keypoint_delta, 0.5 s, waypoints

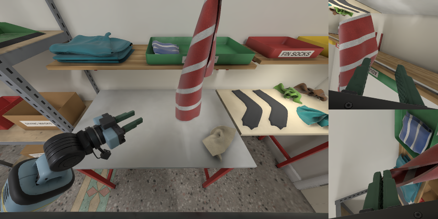R 128 -47 353, -42 29 86, 13 96 -26, 3. L -108 313 264, 69 18 70, -71 0 71, 40. Base. Head 0 46. Camera 1298, 0 72 70, 100 0 0

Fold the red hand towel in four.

R517501518435494455441502457 L501500500 B500500500 E500500
